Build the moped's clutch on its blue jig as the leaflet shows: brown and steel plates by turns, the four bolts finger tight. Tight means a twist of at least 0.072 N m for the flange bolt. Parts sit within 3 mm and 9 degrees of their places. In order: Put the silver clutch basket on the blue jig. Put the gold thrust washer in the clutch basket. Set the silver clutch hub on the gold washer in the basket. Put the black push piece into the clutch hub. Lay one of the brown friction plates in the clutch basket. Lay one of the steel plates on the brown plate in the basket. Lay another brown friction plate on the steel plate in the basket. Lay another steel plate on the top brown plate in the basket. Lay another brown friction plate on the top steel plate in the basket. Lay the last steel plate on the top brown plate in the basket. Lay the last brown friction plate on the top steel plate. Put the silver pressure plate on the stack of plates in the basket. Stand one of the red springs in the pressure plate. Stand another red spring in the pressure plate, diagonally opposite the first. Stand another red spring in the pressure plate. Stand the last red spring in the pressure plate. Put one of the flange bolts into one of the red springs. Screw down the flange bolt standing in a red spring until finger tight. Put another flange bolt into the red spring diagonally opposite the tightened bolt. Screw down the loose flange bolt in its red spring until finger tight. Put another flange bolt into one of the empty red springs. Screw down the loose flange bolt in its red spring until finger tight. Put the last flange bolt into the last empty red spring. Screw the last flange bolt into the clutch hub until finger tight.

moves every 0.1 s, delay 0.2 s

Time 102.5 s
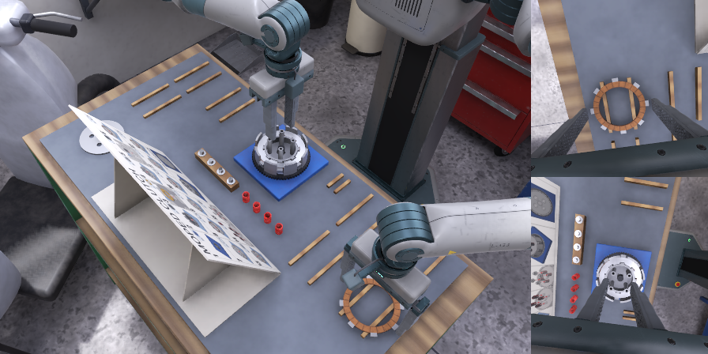C554 R503693425500600500574500567044e448638489 L549722337500600500434500575128e633646349

R423505517
R420511519500500500497
R420512519
R420512516 L500498501
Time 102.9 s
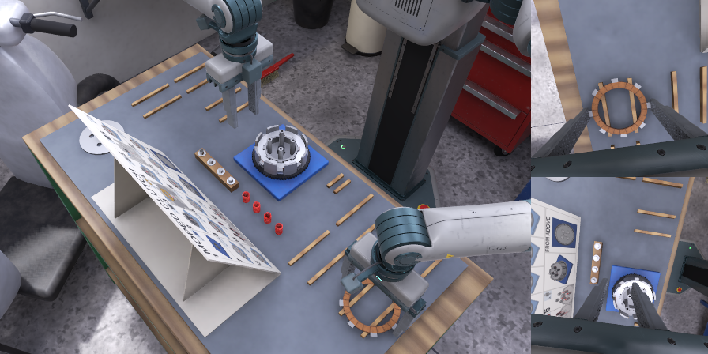C554 R480691429500600500574500567045e441637504 L549724337500600501434500575121e633647350

R420513515 L501489501
R420513514 L500477502
R421513515 L497461508
R420512516499501501500 L493451518e494482497
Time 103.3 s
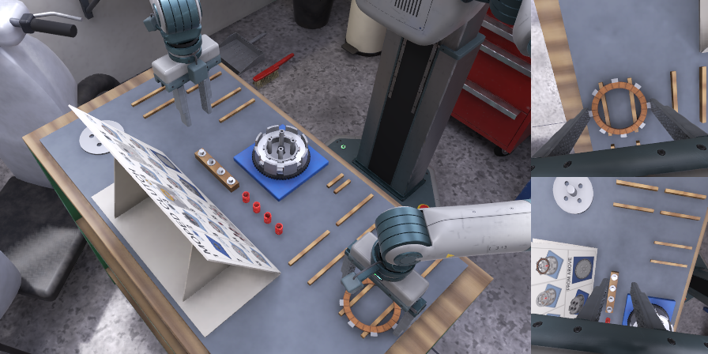C554 R454696434501600500574499567045e437639517 L549722337500600501434500575121e633646350

R420513518 L483455537e483482496
R419513520e497499514 L475467557
R420514519 L467480571
R421514517 L464487577500500500500
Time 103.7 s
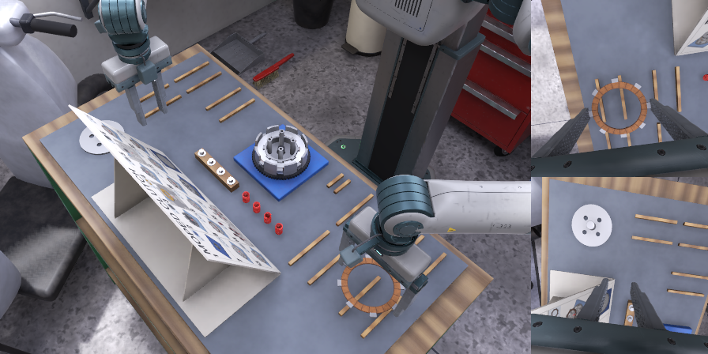C554 R428700439501600500575499567045e435639524 L545708346500600500434500575121e630640349

R430516514 L463491580
R441519511 L463493581
R459521508 L463493582
R476522505 L463492583
